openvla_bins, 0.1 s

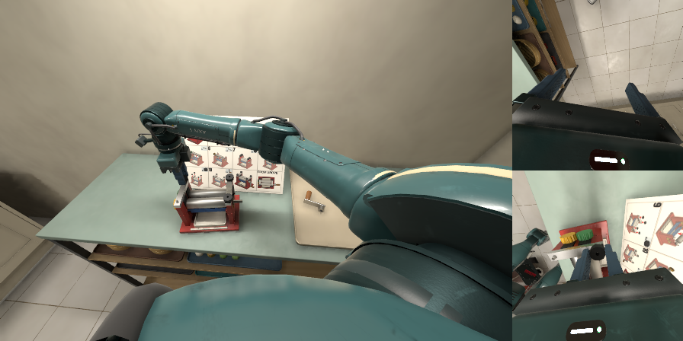R -241 23 563, 0 73 69, -8 -68 73, 27. L -486 284 145, 0 73 69, -48 60 -64, 110. Base. Head -31 43. Camera 559, 0 -73 -69

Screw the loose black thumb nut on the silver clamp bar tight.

128 128 129 128 159 158 1 128 128 128 128 128 128 255 128 128 128 128 128
